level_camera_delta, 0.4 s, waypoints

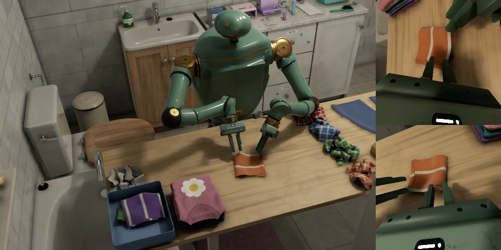R 139 1189 1322, 15 68 -71, -98 2 -19, 20. L 237 1189 1311, -47 75 -47, 0 53 85, 20. Base. Camera 1243, -4 62 79, 100 7 0

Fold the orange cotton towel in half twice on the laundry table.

R459446483544499485500 L522439507538495501500 B500500500
